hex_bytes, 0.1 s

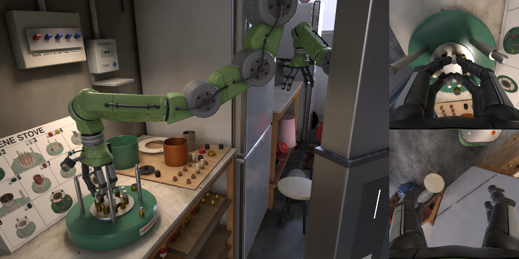R 499 271 1382, 0 100 0, -91 0 -41, 126, tips 18 -74 147, 18 74 147, -18 74 147, -18 -74 147. L -287 424 715, 0 100 0, -80 1 60, 4, tips 18 10 147, 18 -11 147, -18 -6 146, -18 6 146. Base. Camera 542, -1 33 95, 100 4 0

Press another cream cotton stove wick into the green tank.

8008008008008008000008008008008008008008008008008008008008017FE81B800800800FFF800800800800800800800800800800800800800800800
